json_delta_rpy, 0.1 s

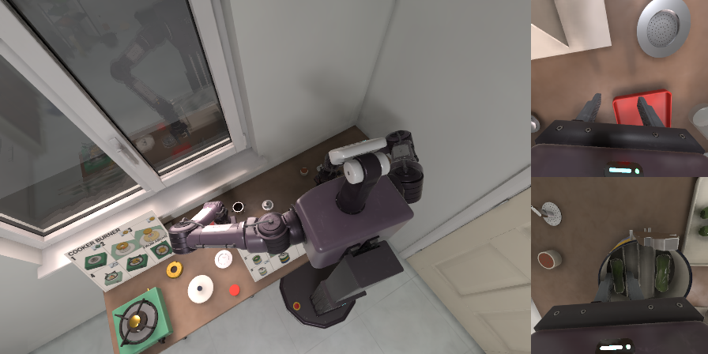R 379 -135 861, 11 2 -99, -97 -21 -11, 25. L 349 409 840, 0 0 -100, 9 100 0, 66. Base. Camera -168 274 2118, 51 -10 -85, -33 -94 -8

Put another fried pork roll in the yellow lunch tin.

{"right": {"position": {"x": -1.0, "y": -0.5, "z": 9.2}}}
